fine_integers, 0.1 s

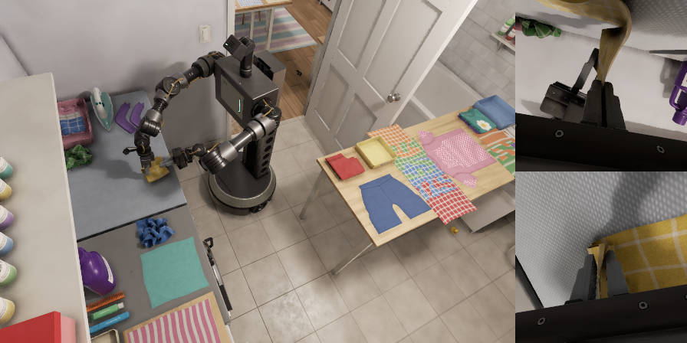R 696 43 906, 19 20 -96, -25 -94 -24, 13. L 615 69 938, 95 -25 -21, 25 97 0, 2. Base. Camera 842 1013 2238, -40 -40 -83, -80 60 9
69617,4294,90588,-28773,3970,-2440,1314,61476,6860,93807,2280,17682,-1864,223,0,0,0

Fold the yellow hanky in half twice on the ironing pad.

69597,4309,90613,-28770,3962,-2449,1314,61474,6853,93811,2286,17680,-1860,314,-24,0,0
